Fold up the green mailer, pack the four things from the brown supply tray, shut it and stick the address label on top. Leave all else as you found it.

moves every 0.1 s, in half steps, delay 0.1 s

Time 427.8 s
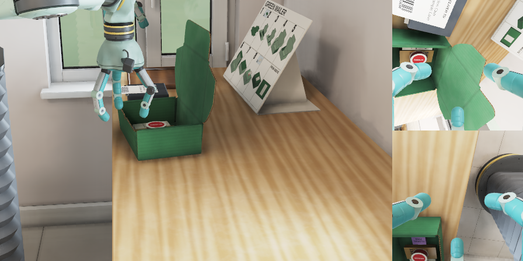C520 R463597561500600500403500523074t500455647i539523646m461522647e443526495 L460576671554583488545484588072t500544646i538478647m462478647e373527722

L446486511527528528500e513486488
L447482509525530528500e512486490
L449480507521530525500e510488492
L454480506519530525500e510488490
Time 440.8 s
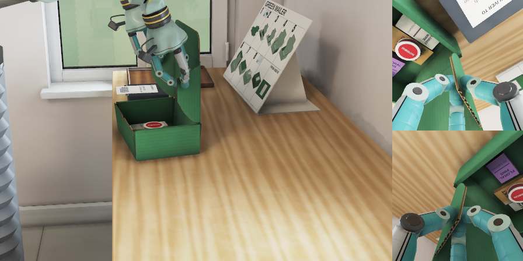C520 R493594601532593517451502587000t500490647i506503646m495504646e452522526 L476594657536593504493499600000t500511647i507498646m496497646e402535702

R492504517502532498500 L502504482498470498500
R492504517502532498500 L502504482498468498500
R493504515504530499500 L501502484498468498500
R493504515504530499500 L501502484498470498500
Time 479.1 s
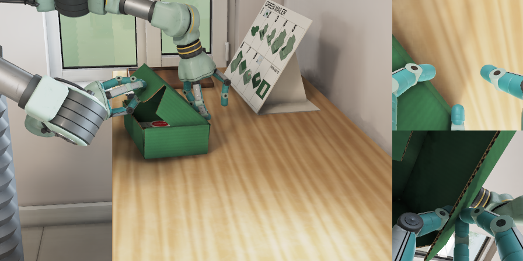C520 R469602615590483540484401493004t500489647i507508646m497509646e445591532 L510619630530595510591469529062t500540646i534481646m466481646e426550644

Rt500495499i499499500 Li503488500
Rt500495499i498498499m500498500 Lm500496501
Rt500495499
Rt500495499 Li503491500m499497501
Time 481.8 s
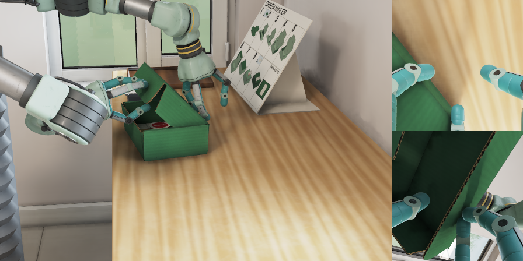C520 R469603615591487540488401494032t500454646i509511648m496512647e445590532 L510619630529595510591469529064t500540646i535480647m465480647e426549644

R500498502489500520500t500503501
R498496502489500524500t500502501
R500496502488502526500
R500498502488502526500t500499500e511482498
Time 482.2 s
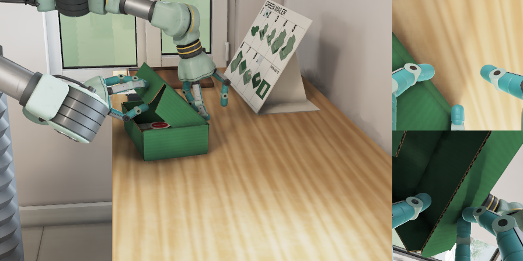C520 R469603615591498540499400499031t500456647i509510648m496512647e446589531 L510619630529595510591469529064t500540646i535480647m465480647e426549644

R500500502488502526500
R500500502488500526500 Li502494500
R498500502488500528500
R498500502488500528500
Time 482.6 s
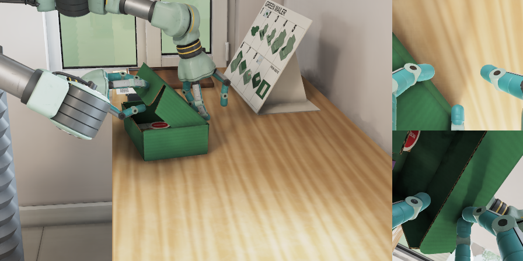C520 R469603615591514539513401505031t500455647i509510648m496512647e447587531 L510619630529595510591469529064t500540646i535480647m465480647e426549644

R498502500488500528500
R500502500488500526500e510478500
R500500500488500526500e512474503 Li501494501
R500500502488500526500e513474505
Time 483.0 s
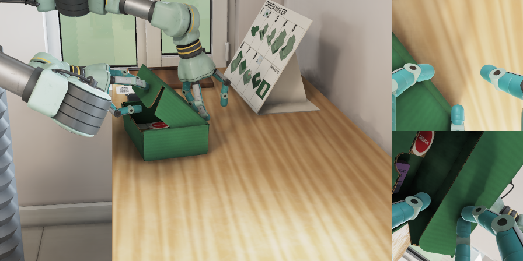C520 R469603615588530538527405511031t500455647i509509648m496512647e447586530 L510619630529595510591469529064t500540646i535480647m465480647e426549644

R498502502488500528500m500498500e511476505
R496504501488500528500
R496504501488500526500 Li501494500
R496506499489500522500 Lm500498501
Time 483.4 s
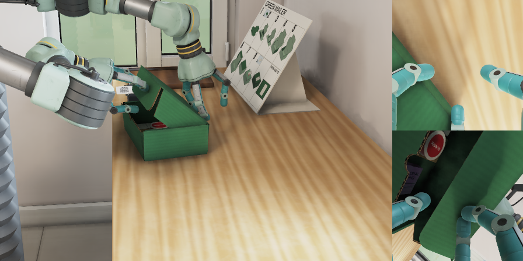C520 R468604615582545536541411517030t500455647i509509648m497511647e449582531 L510619630529595510591469529064t500540646i535480647m465480647e426549644

R496508499490500516500
R496512499494500511500
R494514501496500507500 Lm501499500
R494516501497500505500
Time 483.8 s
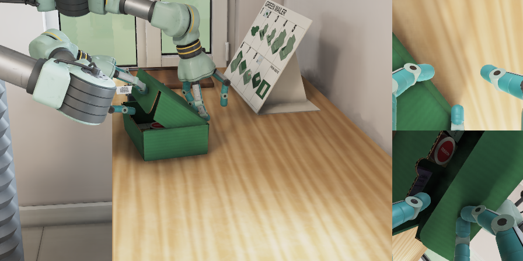C520 R467605615578553534549415521030t500455647i509508648m496510647e450581532 L509619630529595510591469529064t500540646i535480647m465480647e426549644

R494516501497500505500
R494514501
R496512501
hold
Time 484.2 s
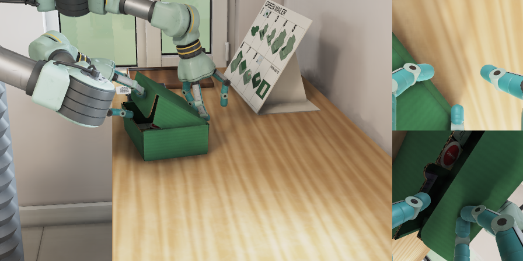C520 R466607614577555533550416522029t500455647i509508648m496510647e449582532 L510619630529595510591469529064t500540646i535480647m465480647e426549644

Lm501499499
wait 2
R500504502 Li500495500m500499500
R498508502
R496512501
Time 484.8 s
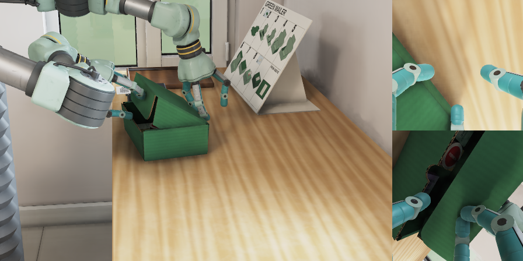C520 R466608614577555533550416522029t500455647i509508647m496510647e449582532 L510619630529595510591469529063t500540646i535480647m466480646e426549644

R495516503
R495518503
R495518503500500502500e500500500
R494518501 Lm499499501
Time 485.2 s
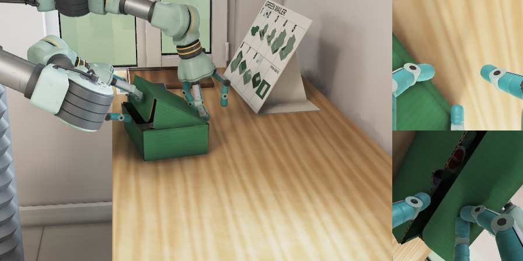C520 R465610614577555533551417522029t500455647i509508647m496510647e448584532 L510619630529595510591469529063t500540646i535480646m466480646e426549644

R494518501
R494518499
R492516498 Li500495501
R492516498
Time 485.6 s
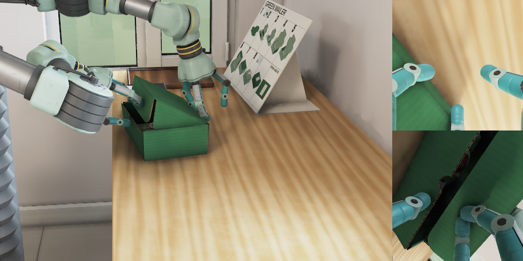C520 R464613614576555533551417522029t500455647i509508648m497510647e448585531 L510619630529595510591469529064t500540646i535480646m465480647e426549644

R492518498
R494518499 Lm500499500
R496518499
R496516499
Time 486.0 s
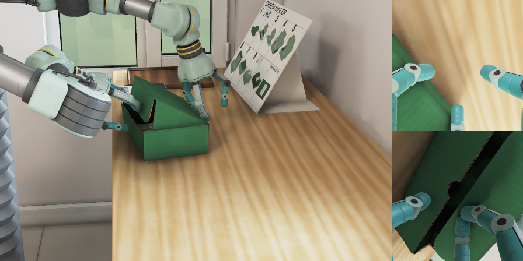C520 R463616614576556533551417522029t500455647i509508648m496510647e447587531 L510619630529595510591469529064t500540646i535480647m465480647e426549645

R496516499 Lm500499499
R496512499
R498510500
hold
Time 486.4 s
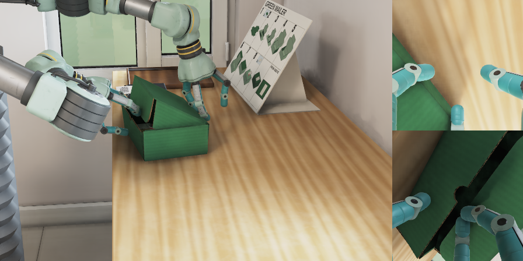C520 R463618614576556533551417522029t500455647i509508648m496510647e446588531 L510619630529595510591469529063t500540646i534480647m466480646e426549645

hold
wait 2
R496494499498500502500 Lm499500501
R492490498497500503500
R488482499496500507500
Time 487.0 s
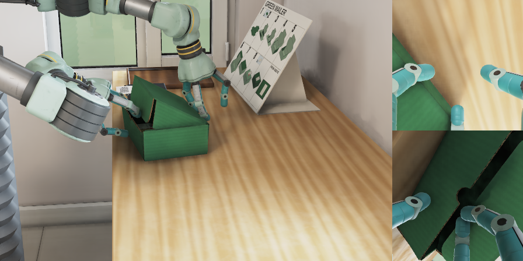C520 R463619613576556533551417522029t500455647i509508648m496510647e446588530 L510619630529595510591469529063t500540646i534480647m465480646e426549645

R486476499496500509500e508482508 Li501494500
R486470499495500511500 Lm500499500
R486468499495500511500
R486468499495500513500
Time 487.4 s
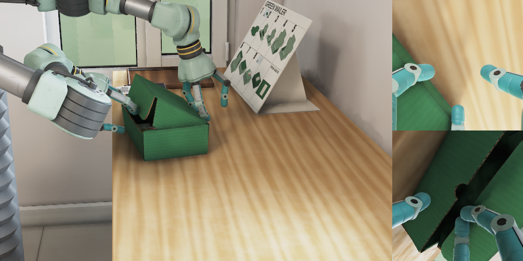C520 R461616613573560532555420524029t500455647i509508648m496509647e447587531 L510619630529595510591469529064t500540646i535480647m465480647e426549645

R486468499493500513500 Lm501499500
R488468499493500515500
R490468500493500515500
R492468500493502515500
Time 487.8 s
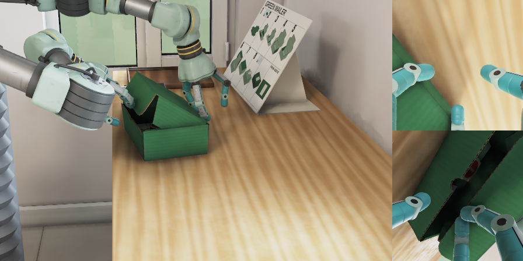C520 R459611612568567530561425527029t500455647i509508647m496509647e449583533 L510619630529595510591469529064t500540646i535480647m465480647e426549645

R494468499495502513500 Li500495500
R496468499495500513500
R498468500495500513500
R500468500493500513500
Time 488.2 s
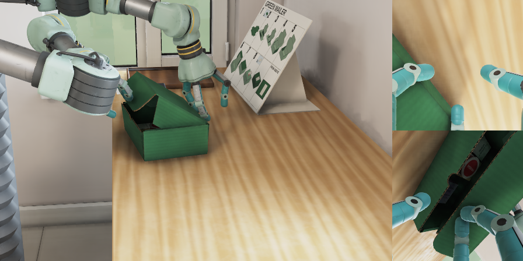C520 R458607612563573527567432529029t500455647i509508647m496509647e452576535 L510619630529595510591469529064t500540646i535480647m465480647e426549645

R500466502493500513500
R497466503493500513500
R497466503495500513500
R495470503495500511500
